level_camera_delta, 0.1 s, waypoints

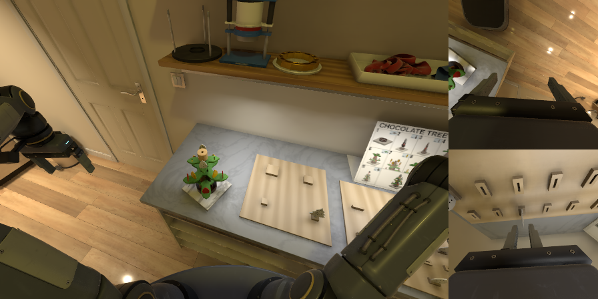R 788 656 185, 54 82 -19, 34 0 94, 22. L -474 422 335, 0 100 0, -100 0 -3, 110. Base. Camera 1585, 0 71 70, 100 0 0

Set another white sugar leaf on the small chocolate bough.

R500508500499499500500 L499500500500500500500 B500500500
